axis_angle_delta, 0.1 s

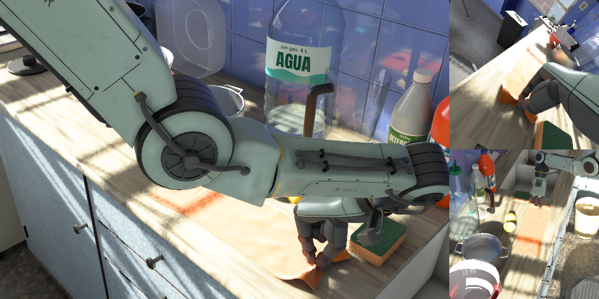R 519 -134 19, 0 1 -100, -5 100 1, 0, tips 18 46 149, 23 63 151, 8 53 81, -13 49 72. Camera -19 -455 643, 58 59 -55, 71 -70 0

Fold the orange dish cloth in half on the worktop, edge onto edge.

position: 0.0 0.3 0.8; rotation: 0.03 0.13 0.99 0.3; gripper: 0.1; thumb: 0.2 1.0 -0.3; index: 0.1 -1.1 -0.4; middle: 0.0 0.0 -0.3; ring: 0.0 0.1 -0.3
